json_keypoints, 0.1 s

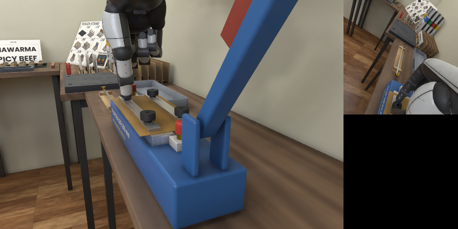R 517 -25 104, 0 0 -100, 19 98 0, 7, tips 21 46 177, 22 86 179, 10 64 89, -15 61 80, -31 60 72. Base. Camera 411 -507 205, 37 88 -31, 92 -39 0
{"arm": {"points": [517.0, -24.7, 223.8, 514.6, -38.6, 103.8, 519.7, -11.6, 103.8], "thumb": [21.1, 46.4, 176.6], "index": [21.9, 86.1, 178.7], "middle": [9.7, 64.1, 89.1], "ring": [-14.7, 61.4, 79.7], "little": [-31.1, 59.8, 72.3]}, "base": [0.0, 0.0, 0.000]}

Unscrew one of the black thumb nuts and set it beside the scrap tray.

{"arm": {"points": [517.0, -24.9, 224.4, 514.4, -40.3, 104.4, 520.0, -10.3, 104.3], "thumb": [21.0, 44.2, 176.7], "index": [21.4, 88.5, 178.8], "middle": [9.6, 64.1, 89.0], "ring": [-14.7, 61.2, 79.7], "little": [-30.1, 59.0, 72.8]}, "base": [0.1, 0.1, 0.000]}
